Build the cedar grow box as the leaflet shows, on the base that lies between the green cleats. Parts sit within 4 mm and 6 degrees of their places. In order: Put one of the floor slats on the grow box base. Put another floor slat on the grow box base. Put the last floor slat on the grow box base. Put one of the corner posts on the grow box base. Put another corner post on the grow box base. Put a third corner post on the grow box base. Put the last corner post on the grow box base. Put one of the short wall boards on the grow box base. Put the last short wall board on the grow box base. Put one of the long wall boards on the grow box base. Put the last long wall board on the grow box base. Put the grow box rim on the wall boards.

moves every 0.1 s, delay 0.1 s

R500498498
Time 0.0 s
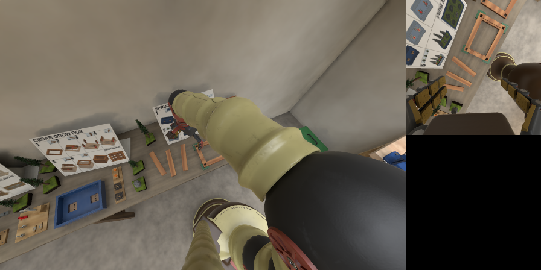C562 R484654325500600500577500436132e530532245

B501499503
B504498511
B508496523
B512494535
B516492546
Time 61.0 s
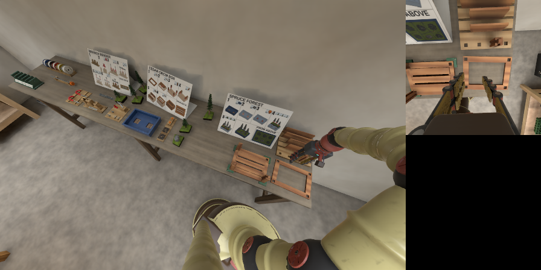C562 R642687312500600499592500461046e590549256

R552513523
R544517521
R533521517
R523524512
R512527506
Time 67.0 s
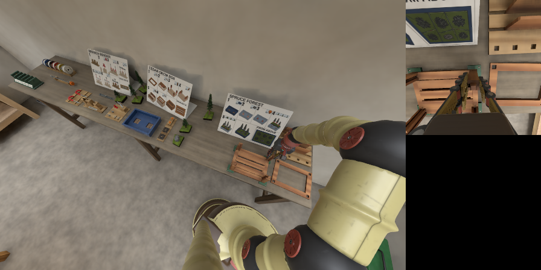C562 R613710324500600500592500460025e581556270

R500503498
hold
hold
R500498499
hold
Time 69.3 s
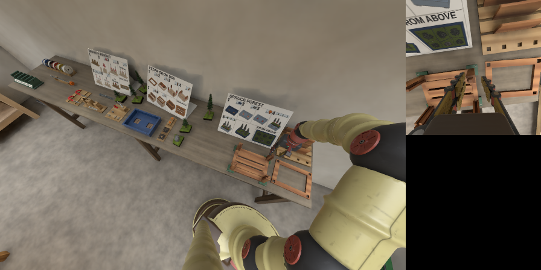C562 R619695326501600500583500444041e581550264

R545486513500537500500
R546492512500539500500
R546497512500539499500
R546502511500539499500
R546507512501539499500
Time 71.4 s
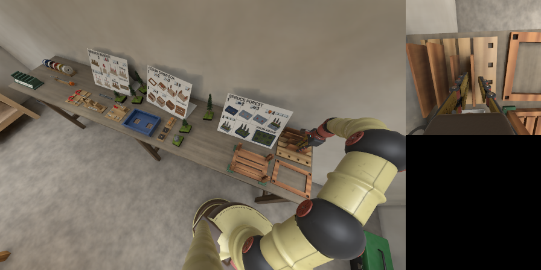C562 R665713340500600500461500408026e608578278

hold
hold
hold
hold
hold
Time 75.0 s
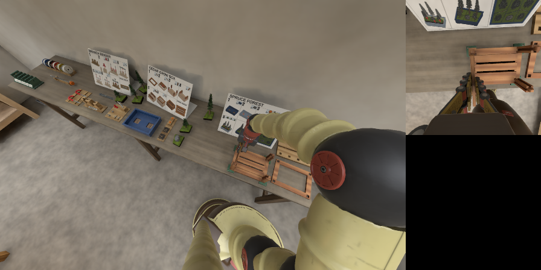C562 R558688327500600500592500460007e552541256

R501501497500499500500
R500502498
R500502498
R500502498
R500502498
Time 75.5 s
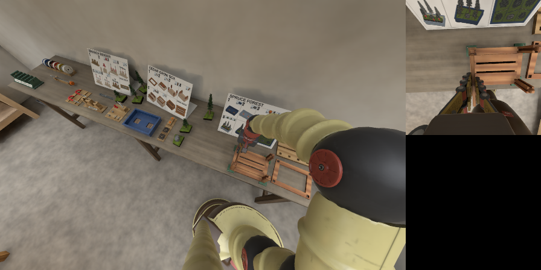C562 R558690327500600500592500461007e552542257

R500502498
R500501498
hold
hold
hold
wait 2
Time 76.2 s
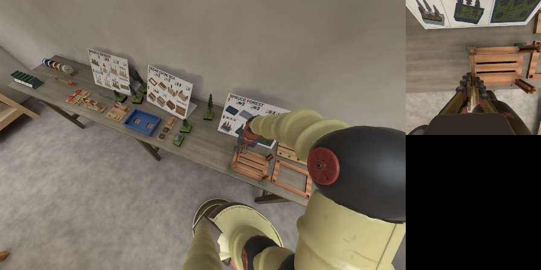C562 R558691326500600500592500461007e552542258

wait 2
R500502499
R500507499
R501516499
R502523499501500500500
R502528499
R501528499
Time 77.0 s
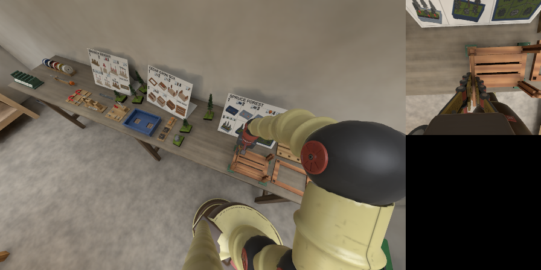C562 R559700327500600500592500461007e553547265

R501523499
R500517498
R500509498
R500504498
hold
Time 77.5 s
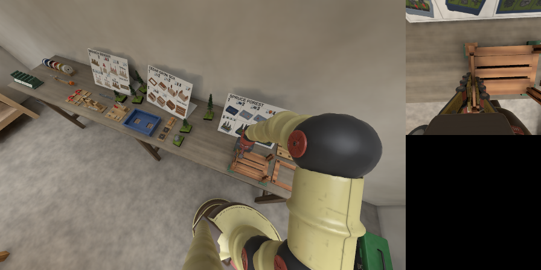C562 R559710327500600500592500461007e554552270

hold
R500498499
hold
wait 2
R500499499500500500517
hold
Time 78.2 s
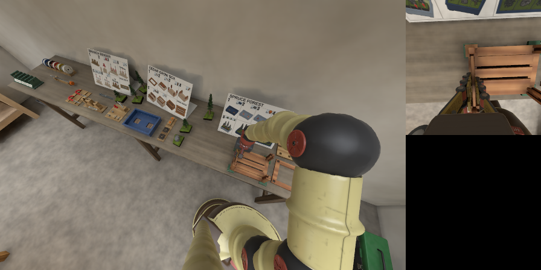C562 R559710327500600500592500461007e553552270

hold
hold
R501498498
hold
R500496498
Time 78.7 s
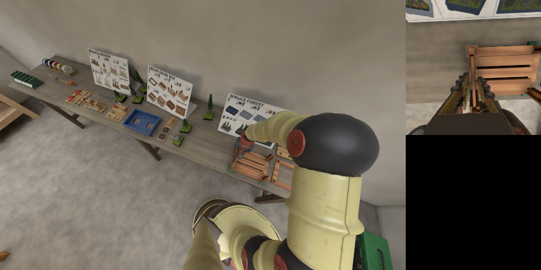C562 R559710327500600500592500461024e554552270

R500491498
R501482499
R503469499500499500500
R510462501500496500505
R522463503500491500500
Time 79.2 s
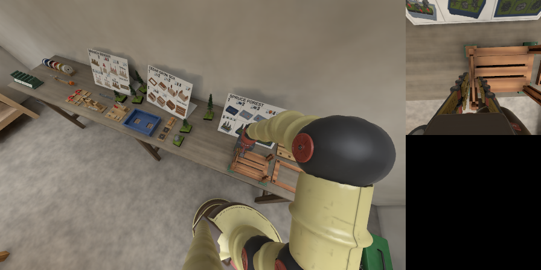C562 R560701327501600500592500462024e554546263

R537470506500486500500
R551479510500480500500
R561486512500476500497
R564490513500475499500
R565491512500474499500
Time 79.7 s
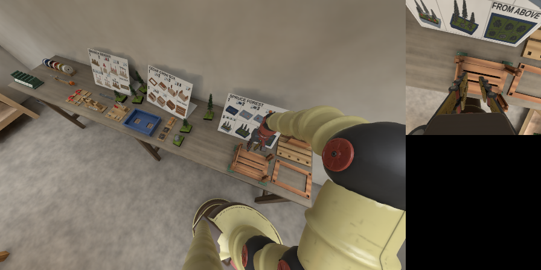C562 R583689332499600501600501493029e564545262

R564493511500474499507
R565496511500474499500
R566499513500474498500
R567502514500474498500
R566505514501474498500
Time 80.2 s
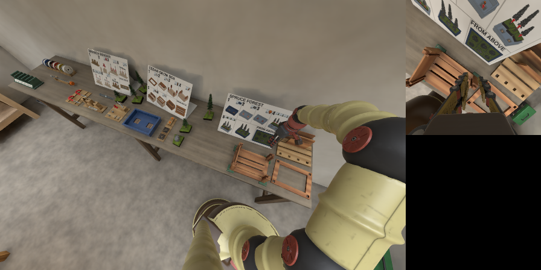C562 R616688338499600500592501538026e580552269

R565509513501474499500
R564512513501473499500
R565514513501474499500
R564516512501474498500
R560518510501476498500
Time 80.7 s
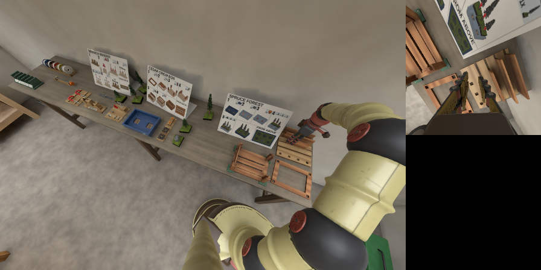C562 R650693345498600500565501576026e598567277

R550520508501480498500
R537522506500485499500
R522525504500490499500
R511527502501494499500
R503525500
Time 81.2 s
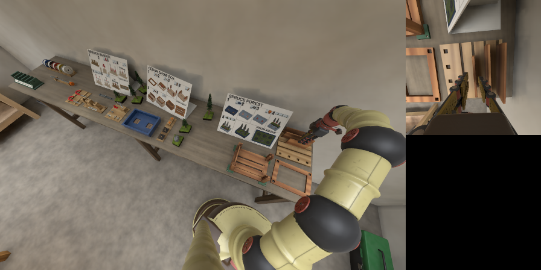C562 R669705349498600499541501591026e609583282

R500519499
R499511499
R499505499
hold
hold
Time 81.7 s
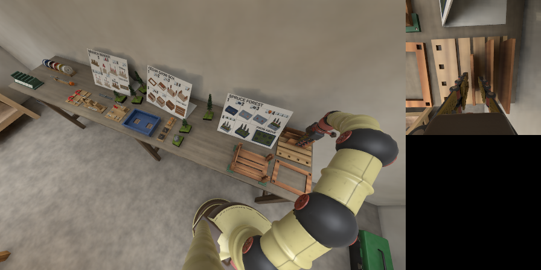C562 R670713349499600500540500592026e610586283

hold
R500498499500500500474
hold
hold
hold
hold
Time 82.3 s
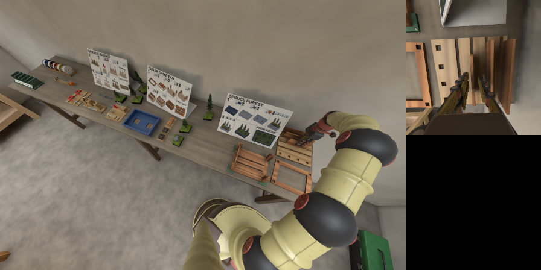C562 R670713349499600500540500592019e611586283

hold
hold
hold
hold
hold
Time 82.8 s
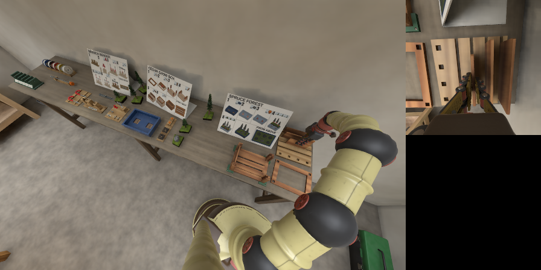C562 R670713349499600500540500592007e611586283

hold
R499490498
R498480497500502500500
R488468491500509499500
R475463482500519500500
R463461474500528500500
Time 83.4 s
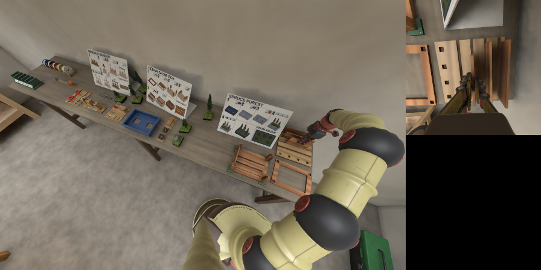C562 R666705347500600501548499588007e605575278

R457464469500533501500
R453467466499535501500
R452469465499535502500
R451473464499535502500
R449478463499535502500
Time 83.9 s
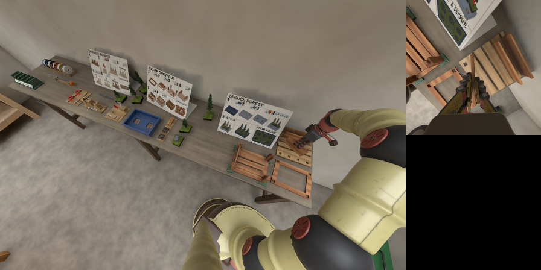C562 R644688332501600502589498546007e588553264

R447483464499536501500
R447487464499536501500
R448493464500534501500
R451497465500533502500
R459503470500527502500
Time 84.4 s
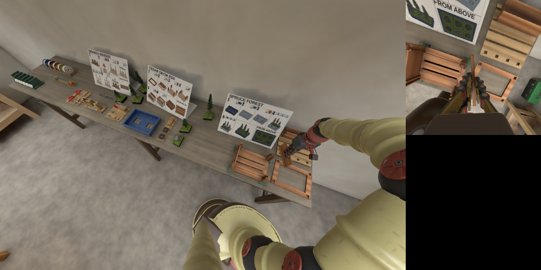C562 R617682314502600502599498486007e571540248

R470509478499520501500
R482513487499512501500
R492514495499506501500
R498511498
R500506498
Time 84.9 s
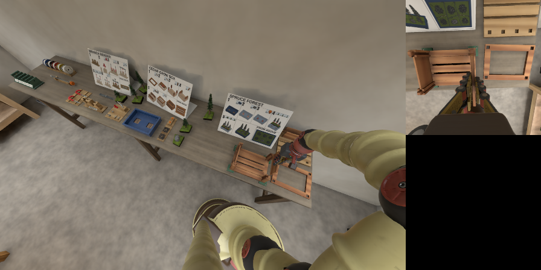C562 R606687307501600500592499460007e569541247

R500500498501500500500
R499498497
hold
hold
hold
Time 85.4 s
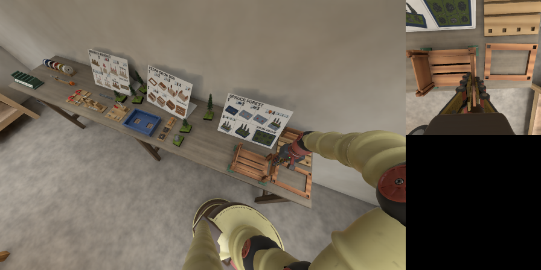C562 R606688307501600501592500460007e569541247

hold
R500499499
R500499500
R500500500
R500502499
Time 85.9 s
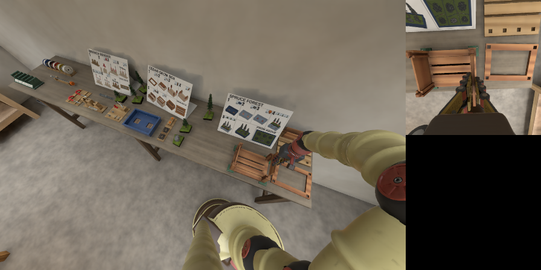C562 R606689307501600501592500460007e569541248

R500504498
R501504499
R501503499
hold
hold
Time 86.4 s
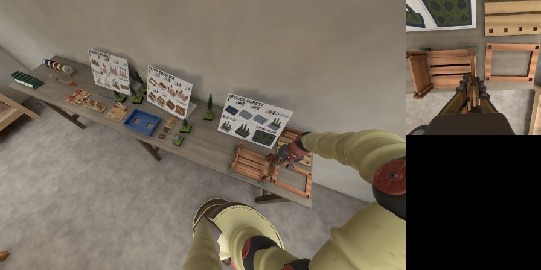C562 R606691307501600501592500460007e570542249

hold
R499503498
R499508498
R500517498
R500524499
R500529499
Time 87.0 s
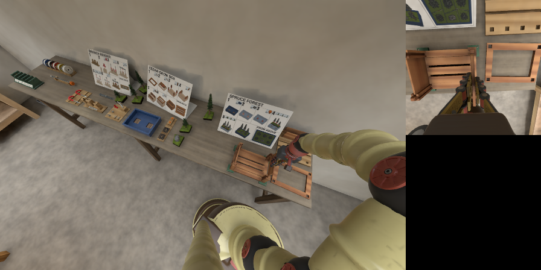C562 R606698307500600500592500460007e573545253

R499528499
R499523498
R499516497
R500508499
R500504499
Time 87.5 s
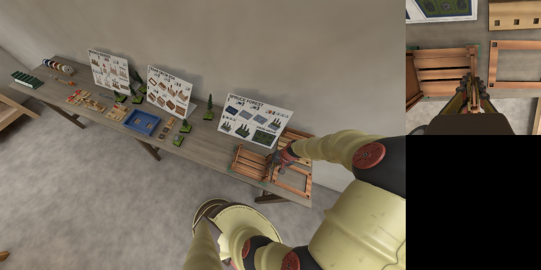C562 R605709307501600501592500460007e576551259

hold
hold
R500499499
hold
hold
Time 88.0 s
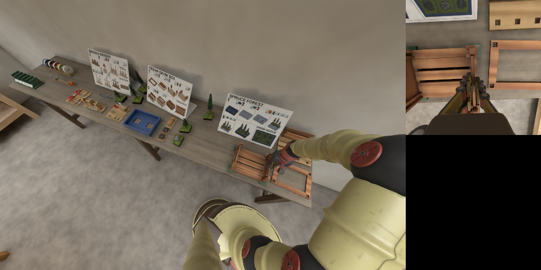C562 R606710307501600501592500460007e577551260

hold
R500498498
hold
hold
hold
R500498499500500500517
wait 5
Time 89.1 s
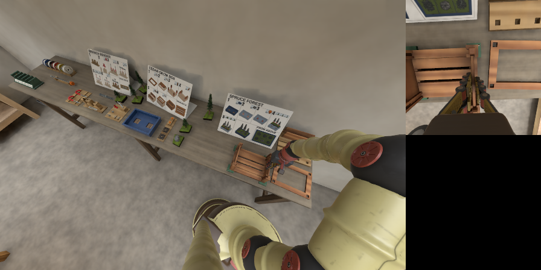C562 R606709307501600501592500460012e576551259

hold
hold
R500497498
R500492498
R503483500500499500500
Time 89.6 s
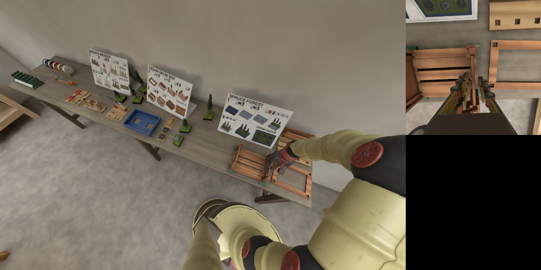C562 R605708307501600501592500460024e576550259

R510471506500494500505
R519462514500487500500
R531461523500479500500
R540465530500473500500
R546470535500470500505
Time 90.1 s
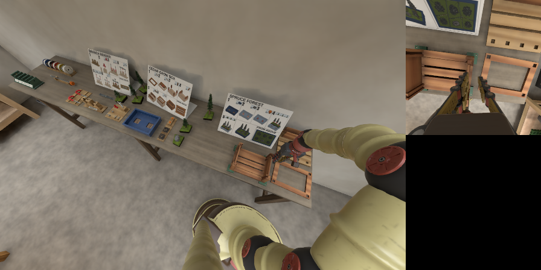C562 R618692316500600501599500487026e577546256

R547475536500469500500
R548481536500469500497
R549487536500470500500
R549495537500470499500
R549503537501469499500
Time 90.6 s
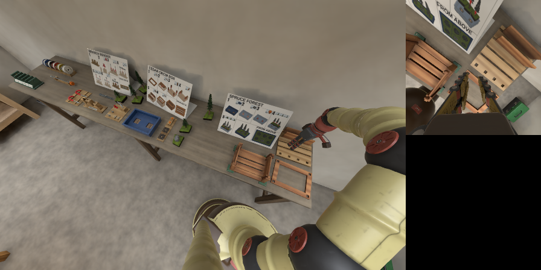C562 R642684335499600500591501541026e589555267

R547510536501469499500
R545515535501470499500
R542522533501471499500
R539527530501472499500
R534530524502476499500
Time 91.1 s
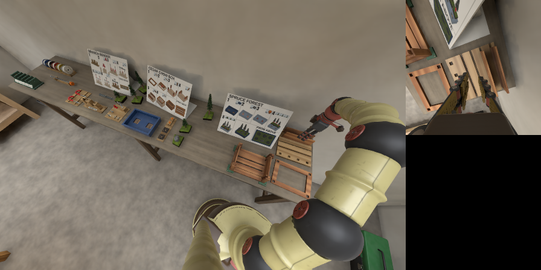C562 R665693353498600499557502582026e605576281

R527531518502482499500
R517531511502488498500
R509530506501493498500
R503526502
R500521500
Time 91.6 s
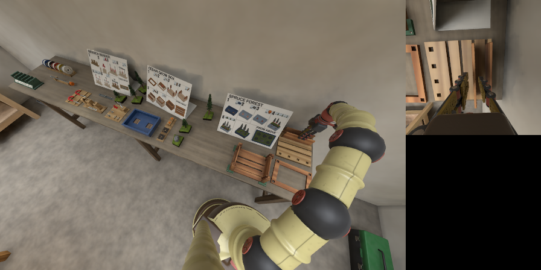C562 R674709359499600499539501592026e612593288

R500512500
R500505499
R499501498501500500500
hold
hold
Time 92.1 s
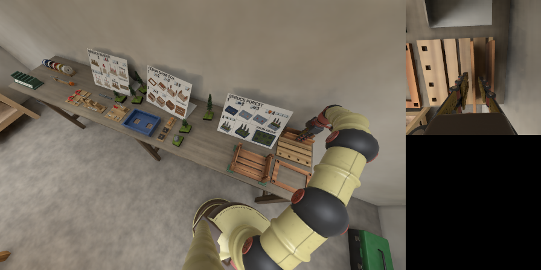C562 R674713359500600500539500592026e612594288

hold
R500498499500501500488
R500499500500501500474
hold
hold
hold
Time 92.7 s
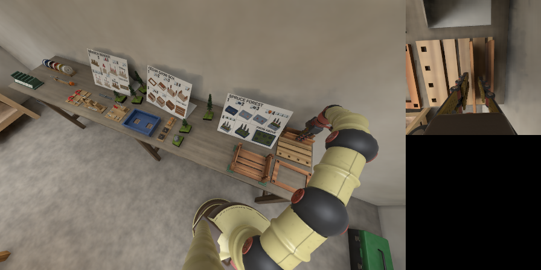C562 R674713360500600500540500592014e612595288

hold
hold
hold
hold
R500496498
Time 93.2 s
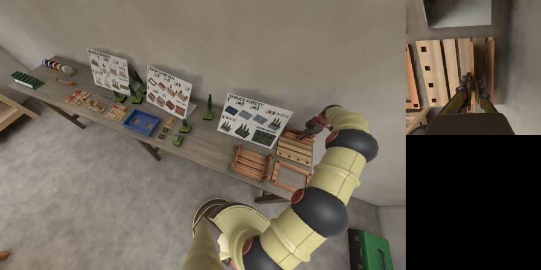C562 R674713360500600500540500592007e612595288

R500487497
R497477494
R487466483
R477461471
R469459461
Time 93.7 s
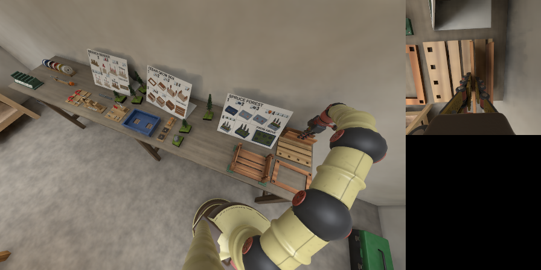C562 R670704355500600501540499592007e607581282

R465461455
R463462455
R462464456
R460468457
R456473457
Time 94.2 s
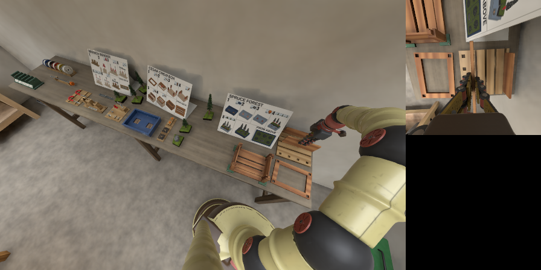C562 R652685334501600502540498592007e592555265

R452477459
R449480460
R446484463
R443488466
R441493471
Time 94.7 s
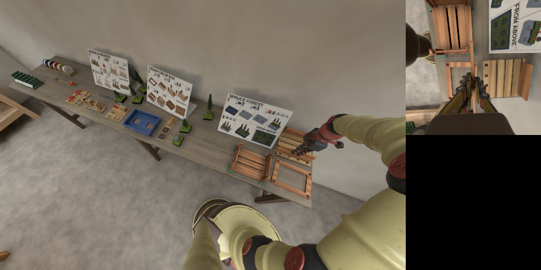C562 R627675315501600501540499592007e573540247

R440497475
R438504479
R436509482
R436512485
R440514486
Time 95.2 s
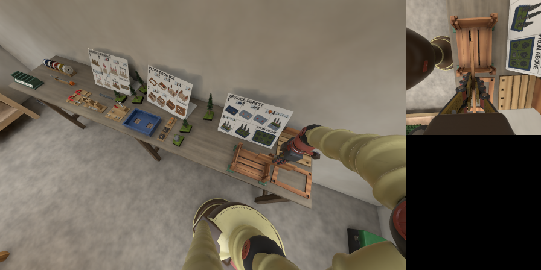C562 R595677304501600500540499591007e558535236

R451515489
R464517491
R480517495
R492516497
R499510499
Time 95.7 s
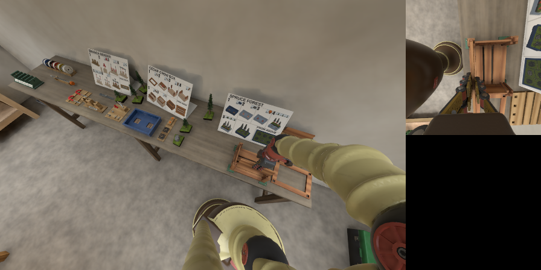C561 R576686300500600500540500592007e556537237

R500504499
R500500499
hold
hold
R500499499
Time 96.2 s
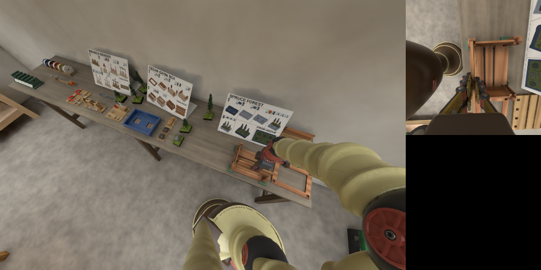C562 R576689300500600500540500592007e556537238

R499500499
R499501499
R499501499500499500500
R500502499
R500502498
